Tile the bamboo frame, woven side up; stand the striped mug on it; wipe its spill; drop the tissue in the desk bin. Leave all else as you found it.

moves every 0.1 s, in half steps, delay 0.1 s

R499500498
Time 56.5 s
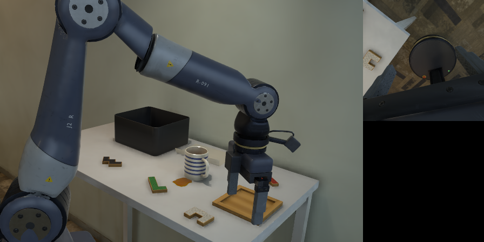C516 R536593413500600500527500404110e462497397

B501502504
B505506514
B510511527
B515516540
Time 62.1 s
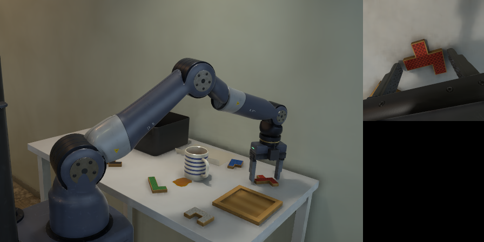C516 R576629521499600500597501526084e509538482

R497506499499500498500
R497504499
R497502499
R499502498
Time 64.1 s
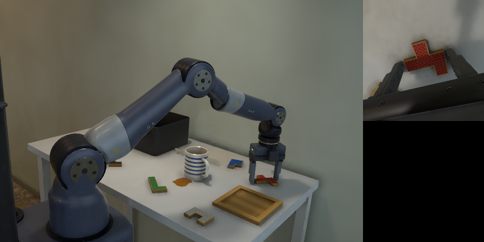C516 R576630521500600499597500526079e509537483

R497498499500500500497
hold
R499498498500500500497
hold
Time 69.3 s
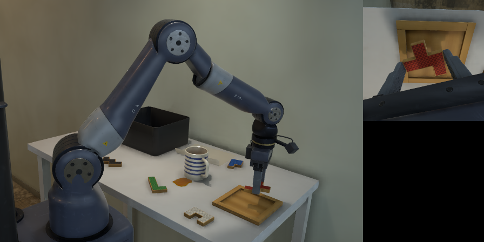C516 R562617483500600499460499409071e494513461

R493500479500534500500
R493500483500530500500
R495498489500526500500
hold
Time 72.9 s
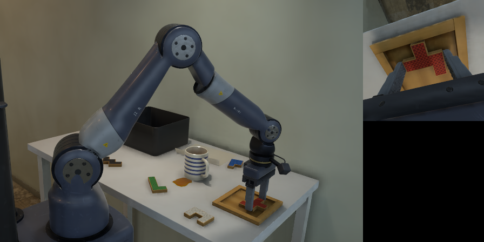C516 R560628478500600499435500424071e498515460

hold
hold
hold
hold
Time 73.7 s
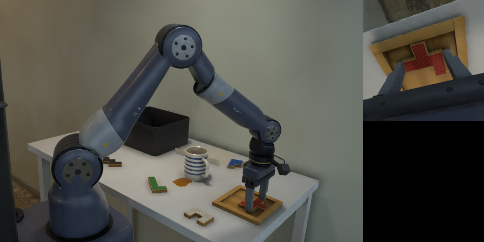C516 R560628477500600499435500424071e498515460

R499498498
hold
hold
hold
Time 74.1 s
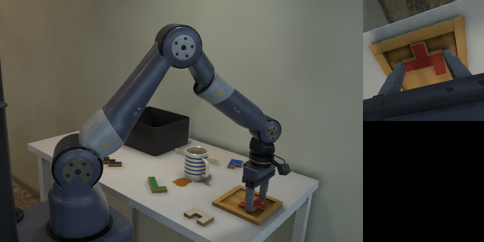C516 R560628477500600499435500424071e498515460

hold
hold
R500500500
R501500502
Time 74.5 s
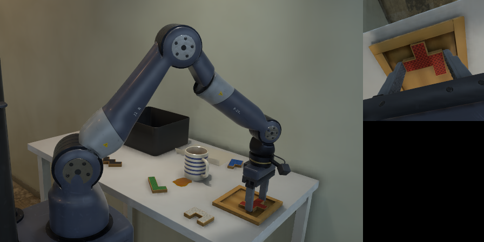C516 R560628477500600499435500424071e498515460

hold
hold
hold
R500500500500500500515
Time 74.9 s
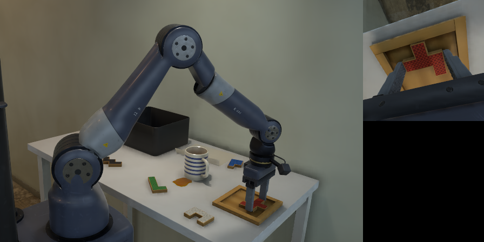C516 R560628478500600499435500424071e498515460

hold
hold
hold
R497498499
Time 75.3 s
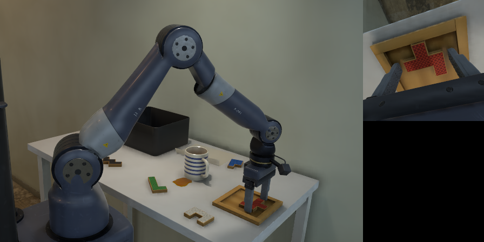C516 R560629478500600499435500424086e498515460

hold
hold
hold
R500492500
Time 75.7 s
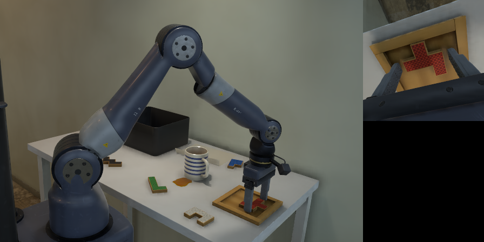C516 R560629478500600499435500424086e498515460

R500484500
R497476499
R497472497
R491468495502492499500
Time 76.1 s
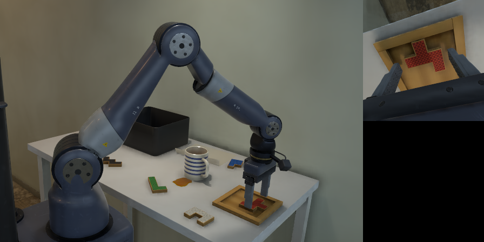C516 R560625478500600499435500424086e497514460

R484468494500480500500
R474476489500472500500
R467484488500466500500
R463492485500466500500
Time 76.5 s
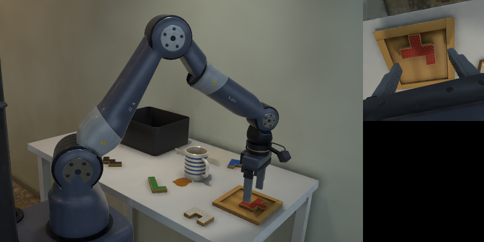C516 R556619476500600500449500414086e492510458

R463498485500466500500
R461502486500464500500
R461506486500464500500
R461506486500466500500
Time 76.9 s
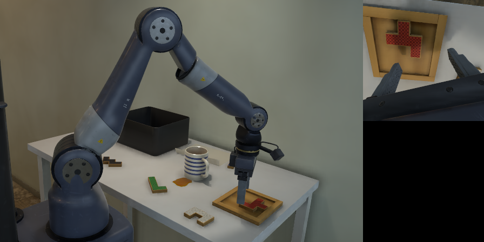C516 R548619473501600500473500404086e486506456

R463506485500466500500
R463504485500464500500
R463504485500464500500
R464504487500466500500
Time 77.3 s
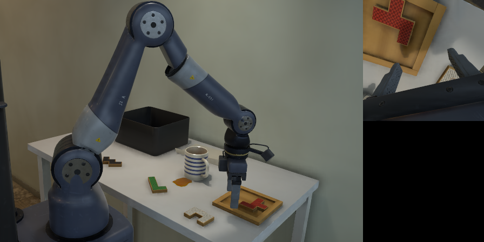C516 R540620470501600500500500400086e481504454

R463506485499466503500
R463506485498464501500
R463506485500464500500
R463504485500466500500
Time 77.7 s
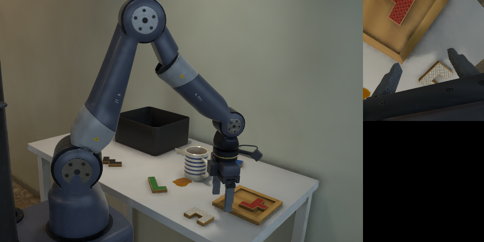C516 R532622467501600500526500404086e477501453

R463504485500466500500
R463504485500466500500
R464504487500466500500
R467504488500464500500
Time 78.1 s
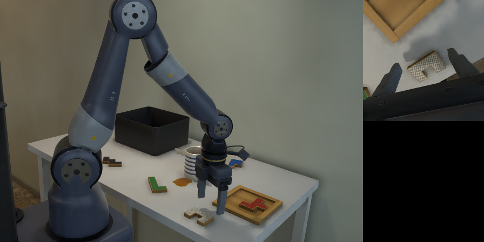C516 R524623464501600500550500414086e472499451

R471504488500466500500
R476504490500470500500
R484502494500476500500
R492500497500486500500
